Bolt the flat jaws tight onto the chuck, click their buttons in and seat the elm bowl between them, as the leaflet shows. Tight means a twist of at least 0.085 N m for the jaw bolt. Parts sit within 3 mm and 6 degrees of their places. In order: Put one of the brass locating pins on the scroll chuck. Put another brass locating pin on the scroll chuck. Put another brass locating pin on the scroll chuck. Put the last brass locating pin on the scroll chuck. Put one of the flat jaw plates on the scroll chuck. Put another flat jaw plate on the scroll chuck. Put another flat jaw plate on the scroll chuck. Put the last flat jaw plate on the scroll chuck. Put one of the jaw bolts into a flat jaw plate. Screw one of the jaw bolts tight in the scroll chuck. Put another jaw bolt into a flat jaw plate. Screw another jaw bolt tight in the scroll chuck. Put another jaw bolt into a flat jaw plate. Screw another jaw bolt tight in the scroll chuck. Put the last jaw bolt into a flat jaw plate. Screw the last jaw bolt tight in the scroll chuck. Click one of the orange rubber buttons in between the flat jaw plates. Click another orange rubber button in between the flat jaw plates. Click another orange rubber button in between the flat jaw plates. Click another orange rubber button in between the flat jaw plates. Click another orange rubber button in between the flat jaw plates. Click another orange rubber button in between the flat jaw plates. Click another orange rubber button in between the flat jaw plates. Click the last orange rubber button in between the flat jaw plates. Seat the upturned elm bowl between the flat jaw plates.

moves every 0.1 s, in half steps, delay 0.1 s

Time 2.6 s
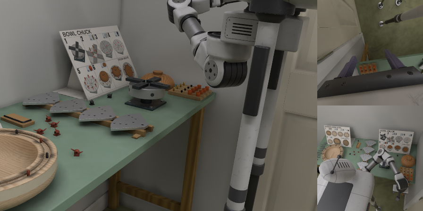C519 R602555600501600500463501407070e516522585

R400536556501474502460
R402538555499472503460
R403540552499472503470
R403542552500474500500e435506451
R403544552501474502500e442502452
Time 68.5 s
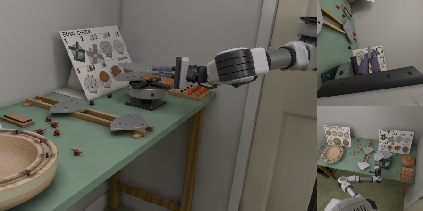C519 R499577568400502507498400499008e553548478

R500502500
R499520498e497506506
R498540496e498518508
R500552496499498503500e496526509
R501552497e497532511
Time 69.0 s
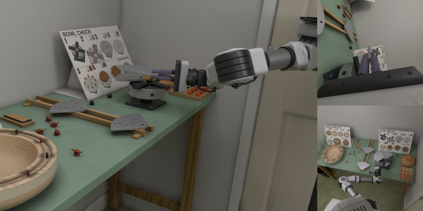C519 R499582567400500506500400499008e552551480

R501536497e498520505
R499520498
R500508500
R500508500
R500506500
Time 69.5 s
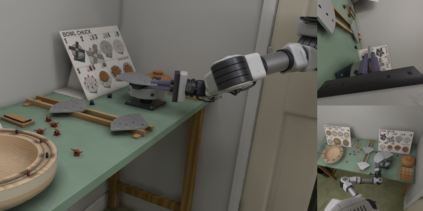C519 R499590567400500506500400500008e552555481

R500506500
hold
hold
hold
hold
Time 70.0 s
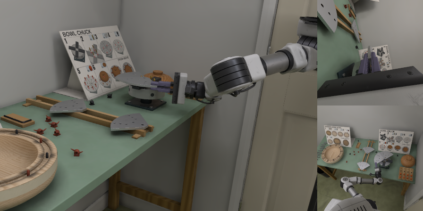C519 R499591567400500506500400500008e552555481

hold
R499498498
hold
hold
hold
R500504500
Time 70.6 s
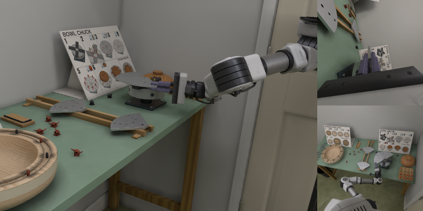C519 R499591567400500506500400500008e552555481

R502512499
R502516499
R500514500
R498508501
hold
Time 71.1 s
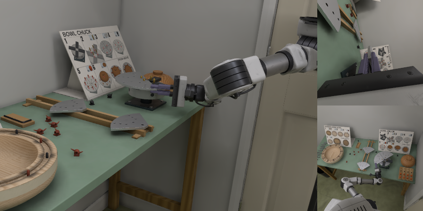C519 R499594567400499506501400500008e552557482

hold
R500500500500500500540
R500500500500500500540
R500500500500500500540
R500500500500500500540
R500500500500500500540
R500500500500500500540
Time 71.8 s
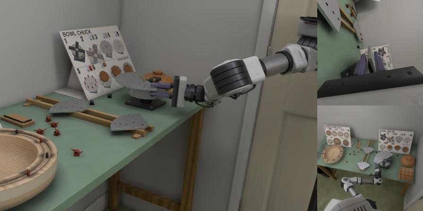C519 R499594567400499506501400500037e552557482

R500500500500500500530
hold
hold
hold
hold
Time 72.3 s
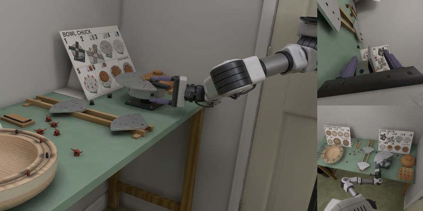C519 R499594567400499506501400500075e552557482

hold
R520496499
R537492494501498497500
R529492478499492489500
R504498457501482481500e512494480
R474508439501472472500
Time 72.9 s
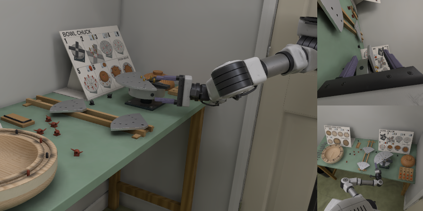C519 R504593564400504502496400500075e554557479

R456518431503466467500
R451520429503464464500
R458520439507468467500
R466518457506478477500
R472516477503488489500
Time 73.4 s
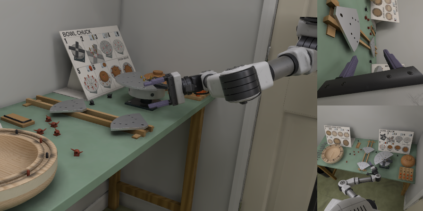C519 R494597548408532476469405491075e558560474

R482510492
hold
R500500500500500500500
hold
R499502498
R496514497
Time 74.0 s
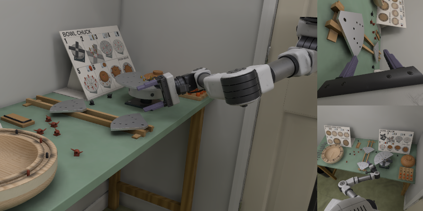C519 R491599546410535473467406489075e558561474

R494528497e499504503
R493538495
R489538492
R484530491
R477516492
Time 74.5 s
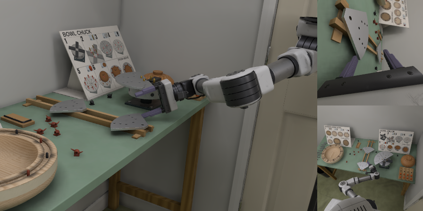C519 R489606544410534473467406489075e558563475

R476506493
R476502493
hold
R495500498
hold
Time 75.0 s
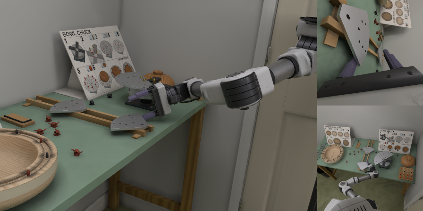C519 R484608543410534473467406489075e558563475

hold
R500500500499498498460
R500498500499498498460
R500498500500500500460
hold
R500500500500500500460
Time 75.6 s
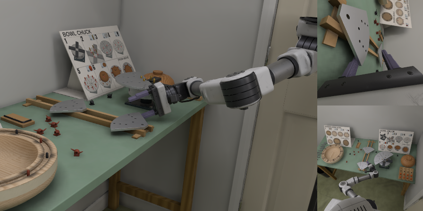C519 R484608543410535472467406489051e558563475

R500500500500500500460
R500500500500500500463
hold
hold
hold
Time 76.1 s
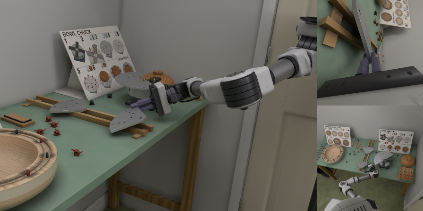C519 R484607543410534472468406490009e558563475

R500502500
R500500500
R500498500
R501498502
R501496502
